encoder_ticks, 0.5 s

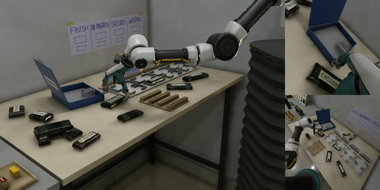R joints 40 -9 53 -33 -65 47, 643 -206 59, 0 0 -100, 80 -59 0, 94, tips 15 -8 124, 23 101 125, 7 101 125, -10 40 66, -21 39 60. Torso joints 391. Base. Camera 589 896 476, -4 -93 -37, -100 6 -3
2501,1948,2649,1673,1305,2584,94,15,-8,124,23,101,125,7,101,125,-10,40,66,-21,39,60,391,0,0,2048

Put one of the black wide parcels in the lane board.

2499,1965,2660,1691,1300,2574,93,15,-8,124,23,101,125,7,101,125,-10,41,66,-21,39,60,391,0,0,2048
